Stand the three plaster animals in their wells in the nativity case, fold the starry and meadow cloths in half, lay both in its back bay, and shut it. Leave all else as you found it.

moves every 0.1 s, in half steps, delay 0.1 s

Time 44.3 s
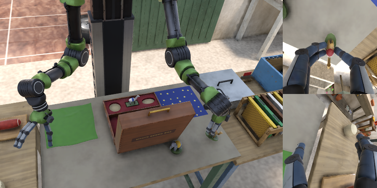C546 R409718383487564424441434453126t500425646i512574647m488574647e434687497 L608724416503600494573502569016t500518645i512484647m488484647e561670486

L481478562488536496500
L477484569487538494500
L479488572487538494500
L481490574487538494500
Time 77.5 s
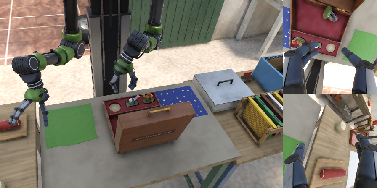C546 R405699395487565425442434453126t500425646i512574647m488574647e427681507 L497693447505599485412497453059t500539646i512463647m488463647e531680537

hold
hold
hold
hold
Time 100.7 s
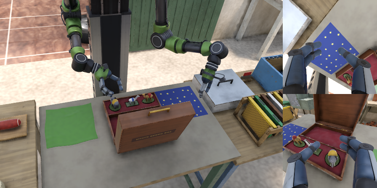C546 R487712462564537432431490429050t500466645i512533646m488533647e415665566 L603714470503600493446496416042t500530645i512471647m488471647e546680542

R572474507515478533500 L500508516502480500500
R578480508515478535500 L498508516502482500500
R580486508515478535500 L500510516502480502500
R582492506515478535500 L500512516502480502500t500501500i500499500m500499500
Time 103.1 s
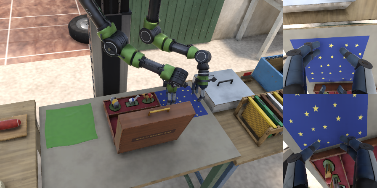C546 R559735472501600499510499400050t500466645i512533646m488533647e484661491 L603737486500600500518500402049t500533645i512467647m488468647e530681555

R496514501 L497504504
R496506501
L498500502
hold
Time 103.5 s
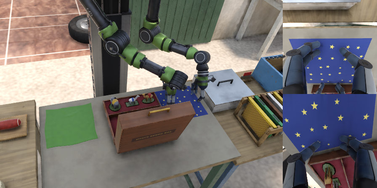C546 R559738473499600500511500401050t500466645i512533646m488533647e485659490 L603738487500600500521500402049t500533645i512467647m488467647e529681555

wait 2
R498504502 L498504502
R498508502 L500510500
R498512502 L500514500
R498514502 L500514500
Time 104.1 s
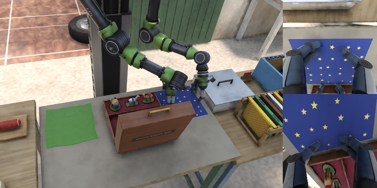C546 R559739473499600500511500401050t500466645i512533646m488533647e485659490 L603739487500600500521500402049t500533645i512467647m488467647e529681555

R498514502 L498514500
R498514502 L498514500
R498508502
hold
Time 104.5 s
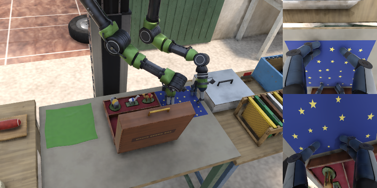C546 R559742473499600500511500401050t500466645i512533646m488533647e486658490 L603742487500600500521500402049t500533645i512467647m488467647e530681555

hold
R498502502 L500502500
R498504502 L500504500
hold
hold
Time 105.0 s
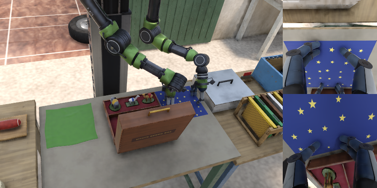C546 R559742473500600499510499401050t500466645i512533646m488533647e487658490 L603742487500600500521500402049t500533645i512467647m488467647e530681554

Rm500499500
hold
Ri500501500
Rt500502500i500498500m500497500 Lt500498500i500503500m500503500
Rt500507499i500495499m500495499 Lt500493499i500505499m500505499
Rt500514497i500489498m500489498 Lt500487497i500510498m500511498
Rt500520495i500485497m500484497 Lt500482495i500514497m500515497
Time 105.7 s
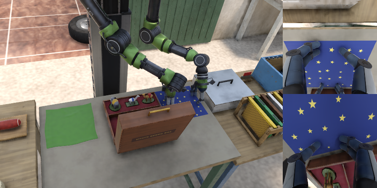C546 R559742473500600499511500401046t500468645i512530646m488532646e487658490 L603743487500600500521500402045t500530645i512468646m488468646e530681554

R496502499t500515496i500489498 Lt500488497i500511498m500513498
Rt500506499i500494500m500491499 Lt500495500i500506500m500509499
Rt500500502m500497501 Lt500501502i500502501m500505500
Rt500497503 Lt500503502i500499501m500503501
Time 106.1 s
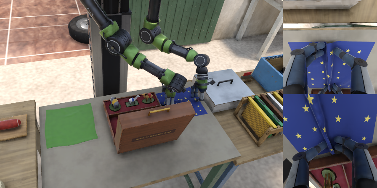C546 R559743473500600500511500401017t500484641i512518644m488518644e487658490 L604743487500600500521500402020t500517642i512480644m488478645e530681554

Rt500497502i500501501m500501501 Lt500503502i500499501
Rt500496501i500503501m500503501 Lt500504501i500498501m500499501
Rt500492502i500507502m500507502 Lt500507501i500495501m500496501
Rt500489502i500509502m500509502 Lt500509501i500493501m500494501
Rt500489502i500509502m500509502 Lt500509501i500492501m500493501
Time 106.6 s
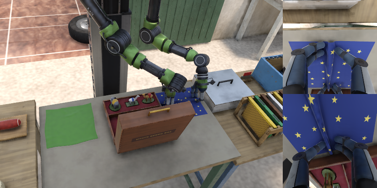C546 R559743473500600500511500401024t500480644i512520645m488520646e487658489 L604743487500600500521500402027t500522644i512478645m488478645e530681554

Rt500490501i500509501m500509501 Lt500508501i500493501m500493501
Rt500492501i500508501m500508501 Lt500506501i500493501m500493501
Rt500493501i500508501m500508501 Li500494502m500493502
Rt500497501i500503501m500503501 Lt500500501i500499501m500498501
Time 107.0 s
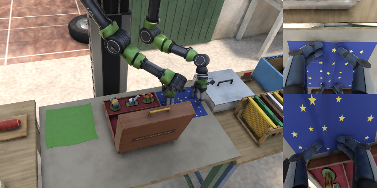C546 R559742473500600500511500401038t500471645i512527646m488526646e487658490 L604743486500600500521500402038t500529645i512473646m488474646e530681554

Rt500506499i500496499m500496499 Lt500493499i500505500m500505500
Rt500514497i500489498m500489498 Lt500483495i500512497m500512497
Rt500522492i500483495m500483495 Lt500477492i500518495m500518495
Rt500519493i500485496m500485496 Lt500484494i500515496m500515496
Rt500509498i500492499m500492499 Lt500495499i500506499m500507499
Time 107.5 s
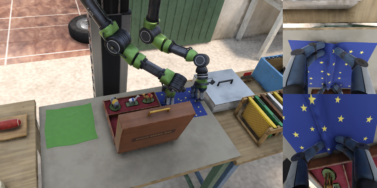C546 R558743473499600500511500401020t500482643i512519645m488519645e487658489 L603743487500600500521500402016t500516641i512482644m488482644e530681554

R498498502t500499503i500499502m500499502 Lt500516506i500488504m500488504
Rt500495504i500502502m500502502 Lt500515506i500488504m500488504
Rt500492504i500506502m500506502 Lt500512505
Rt500489503i500509502m500509502 Li500493502m500493502
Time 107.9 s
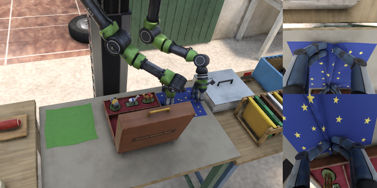C546 R559743473500600500511500401007t500489642i512512644m488512644e487658490 L604743486500600500521500402020t500520644i512482645m488483645e530681554

Rt500489503i500510502m500510502 Lt500503502i500494502m500494502
Rt500490502i500509502m500509502 Lt500504502m500494502
Rt500491502i500508502m500508502 Lt500504501
Rt500500501i500500501m500500501 Lt500499500i500501500m500501500
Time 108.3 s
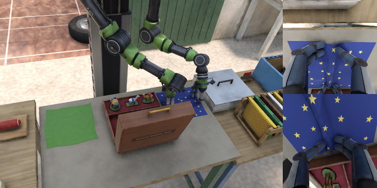C546 R559743473500600500511500401023t500480644i512520646m488520646e487658490 L604743486500600499521499402026t500522645i512478646m488479646e530681554

Rt500507499i500495499m500495499 Lt500493498i500505499m500505499
Rt500514496i500490497m500490497 Lt500489497i500508498m500508498
Rt500516494i500488496m500488496 Li500508498m500508498
Rt500510496i500493498m500493498
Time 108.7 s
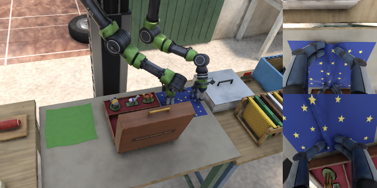C546 R559743473500600500511500401018t500482644i512517645m488517645e487658490 L603743487500600500521500402019t500517644i512480646m488480646e530681554

Rt500501501i500498501m500498501 Lt500499500i500502500m500504500
Rt500496503i500502502m500502502 Lt500502501m500502500
Rt500495503i500503502 Lt500503502i500498502m500501501
Rt500497502 Lt500504502i500498501
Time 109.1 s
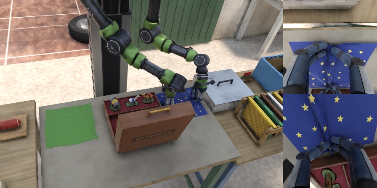C546 R559743473500600500511500401004t500490642i512511644m488511644e487658490 L604743487500600500521500402011t500512643i512485645m488483645e530681554

Rt500497502m500502502
Rm500502501
Ri500502501m500502501
hold
Rt500497501i500501501 Lt500502501i500499501m500500501
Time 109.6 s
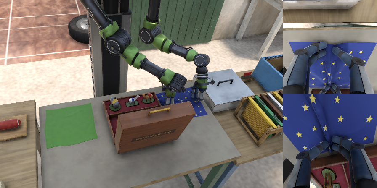C546 R559743473500600500511500401008t500488644i512513645m488512645e487658489 L604743487500600500521500402014t500515644i512484646m488483646e530681554

Rm500502501
hold
Ri500502501
Lm500501500
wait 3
Rt500497501m500502501 L496496499
L496488499
Rt500503499i500498499m500498499 L498486498t500503500i500498500m500499500
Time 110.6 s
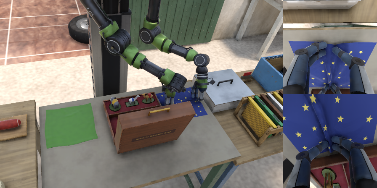C546 R559743473500600500510500401009t500487644i512513646m488513646e487658489 L603742487500600500521500402015t500516645i512484646m488483646e530681554

Rt500510496i500493497m500493497 L498486498502500500500t500504500i500497500m500497500
Rt500517492i500487495m500487495 L499490496t500511500i500490500m500489500
Rt500517491i500486494m500486494 L497494495t500505500i500496500m500496500
Rt500512494i500489496m500489496 L497496495502500500500t500510500i500490500m500490500
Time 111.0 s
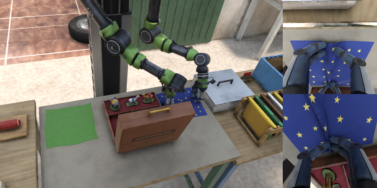C546 R558743473499600500511500401000t500495641i512507643m488507643e487658490 L603741486500600501521501402023t500521645i512480646m488480646e530681554

L497498495504500501500t500504500i500496500m500496500
L497498495t500510500i500490500m500490500
Rt500512494i500490496m500489496 L497500495m500492500
Rt500513494i500489496 L496500497i500494500m500494500
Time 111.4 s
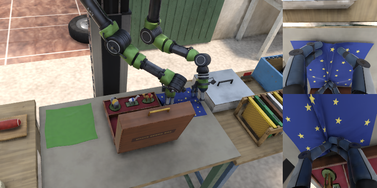C546 R559743473500600500511500401000t500495641i512506643m488506644e487658490 L603740485499600502521502402040t500529645i512472647m488472647e531681554

L496502499
Rt500514493i500489495m500489495 L496504501
Ri500488495m500488495 L495506503
L498510502
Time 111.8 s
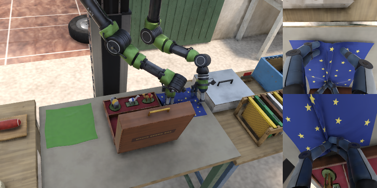C546 R559743473500600500511500401000t500495642i512506644m488506644e487658490 L603741484499600503521503402051t500535645i512467647m488467646e532681553

L498512502
Rt500515492m500488494 L498510500
Ri500488494
hold
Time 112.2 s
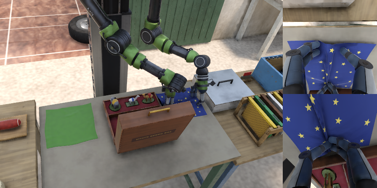C546 R559743473500600500511500401000t500495642i512505644m488505644e487658490 L603742484499600502521502402050t500534645i512467647m488467646e531681553

Lt500502501
hold
Lt500499501i500503500m500503500
Lt500493499i500506499m500506499
Lt500485497i500512498m500512498
Lt500480495i500514497m500514497
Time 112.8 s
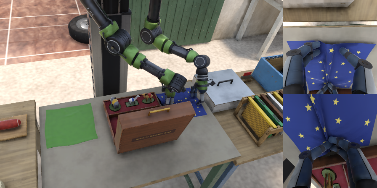C546 R559743473500600500511500401000t500495642i512505644m488505644e487658490 L603742484500600502521502402047t500533645i512469646m488469646e531681553

Lt500486496i500510498m500509498
Lt500494500i500505500m500505500
Lt500501502
Lt500512505i500491503m500492503
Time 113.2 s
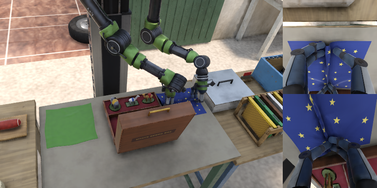C546 R559743473499600500511500401000t500495642i512505644m488505644e487658490 L603743484499600502521502402019t500516641i512480644m488480644e531681553

Lt500513503i500489502m500492502
Lt500515503i500488502
Lt500514503i500491502m500495501
Lt500513502i500494501
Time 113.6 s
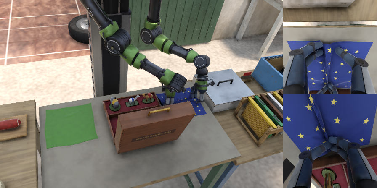C546 R558743473500600500511500401000t500495642i512505644m488505644e487658490 L603743484499600502521502402032t500523644i512473646m488475646e532681553

Lt500512502m500499500
Lt500504502i500503500m500503500
Lt500497500i500505499m500504499
Lt500487497i500512497m500511497
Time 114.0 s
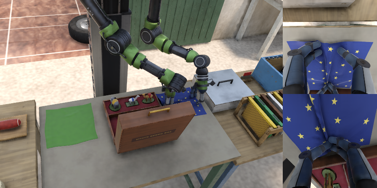C546 R558743473500600500511500401000t500495642i512505644m488505644e487658489 L603742485499600502521502402039t500527645i512469647m488473647e531681554

Lt500479492i500518495m500516495
L497504504
Lt500490498i500508499m500507499
Lt500501502i500501501m500501501
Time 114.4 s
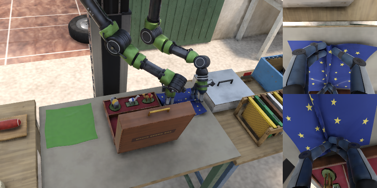C546 R559743473499600500510500401000t500495642i512505644m488505644e487658490 L603743484499600502521502402006t500510639i512485643m488487643e532681553

Lt500504504i500498502
Lt500508504i500496502m500496502
Lt500511504i500493503m500492503
Lt500511504i500493503m500492503
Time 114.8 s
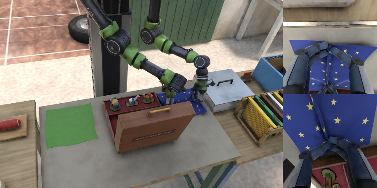C546 R559743473500600500511500401000t500495642i512505644m488505644e487658490 L603743484499600502521503402007t500511642i512486644m488487644e532681553

Lt500511503i500493502
Lt500510502i500493501m500495501
Lt500511502i500494501m500496501
Li500495501m500496501
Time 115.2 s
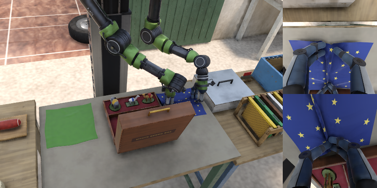C546 R559743473500600500511500401000t500495642i512505644m488505644e487658490 L603743485499600502521502402020t500518644i512480646m488481646e532681553

Lt500500501i500502500m500502500
Lt500490497i500510497m500509497
Lt500481493i500516495m500516495
Lt500479491i500517494m500517494
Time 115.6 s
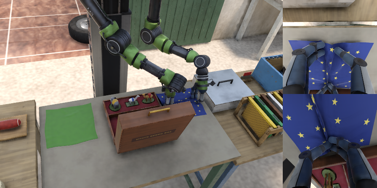C546 R559743473500600500511500401000t500495642i512505644m488505644e487658490 L603743484499600502521502402021t500519644i512481646m488482646e532681553

Lt500487495i500510497m500511497
Lt500496499m500505499
Lt500498501i500503500m500503500
Lt500496499i500505499m500505498
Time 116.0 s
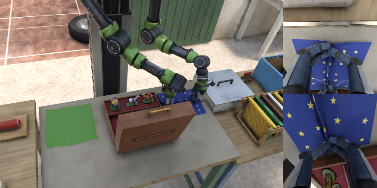C546 R559743473500600500511500401000t500495642i512505644m488505644e487658490 L603743484499600502521503402000t500504639i512492643m488493643e532681553

Lt500491496i500509497m500509496
Lt500490495i500510496m500510496
Lt500489495i500510496m500511496
Li500510496
Li500511496m500511495
Lt500488494
Li500512495m500512495
hold
hold
Lm500512494
Lt500487494
hold
hold
Lt500487493i500513494m500513494
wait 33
R498494502 L498494502
R498490502 L498490502
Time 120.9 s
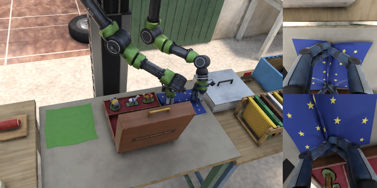C546 R559743473500600500511500401000t500495642i512505644m488505644e487658490 L603743484499600502521503402000t500503641i512493644m488494645e532681553

R498482502 L497482504
R498476502 L495478503
R498472502 L495472503
R498470502 L495466503
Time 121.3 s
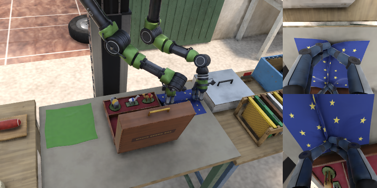C546 R559741473500600500511500401000t500495642i512505644m488505644e486659490 L603741485499600502521503402000t500503641i512493644m488494645e531681554

R498468502 L495464505
R498468500 L497464506
R498470500 L495466505
R498474500 L497470506
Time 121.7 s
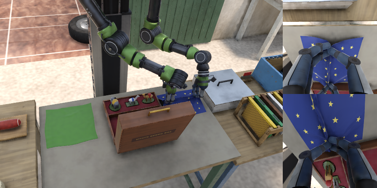C546 R559735473500600500511500401000t500495642i512505644m488505644e484660491 L602735485499600502521503402000t500503641i512493644m488494645e531681554

R498478500 L497476504
R498482502 L500482502
hold
L498494502
